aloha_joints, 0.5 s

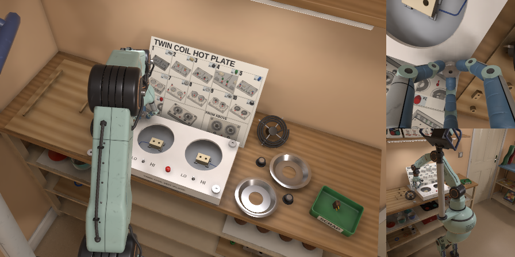R joints -19 30 91 -3 51 -63, 499 178 74, 1 0 -100, 9 100 0, 21, tips 0 -19 146, 17 9 146, -16 10 146. Torso joints 275. Base. Camera -177 -218 1030, 57 17 -80, 35 -94 5
[-0.337, 0.530, 1.587, -0.061, 0.888, -1.104, 0.15, 0.000, -0.019, 0.146, 0.017, 0.009, 0.146, -0.016, 0.010, 0.146, 0.275, 0.000, 0.000, 0.000]

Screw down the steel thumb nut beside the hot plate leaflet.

[-0.336, 0.528, 1.588, -0.057, 0.888, 0.052, 0.05, 0.000, -0.005, 0.139, -0.001, 0.000, 0.136, 0.001, -0.001, 0.136, 0.275, 0.000, 0.000, 0.000]
